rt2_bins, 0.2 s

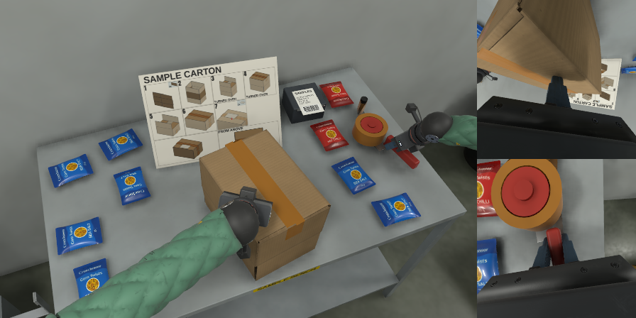R 850 -440 31, 48 8 -88, 15 -99 -1, 22. L 716 138 249, 57 -43 -70, 61 80 1, 0. Base. Camera 240 385 1110, 55 -25 -80, -39 -92 2

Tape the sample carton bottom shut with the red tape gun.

0 128 128 127 128 128 128 255 128 128 128 128 128 128 254 128 128 128
